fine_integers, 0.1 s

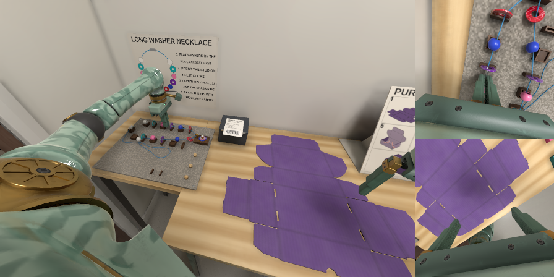R 468 -162 175, 0 0 -100, 0 -100 0, 110. L 479 563 28, 2 -5 -100, -91 -42 0, 4. Base. Head 38 42. Camera 147 52 453, 58 46 -67, 62 -79 0
46752,-16224,17544,31414,5,-19,11000,47913,56274,2818,26228,-16717,749,414,0,0,0,6649,7339

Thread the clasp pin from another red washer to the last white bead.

46753,-16226,17541,31415,4,-12,11000,47902,56386,2764,26384,-16828,319,1914,-1,3,1,6643,7341
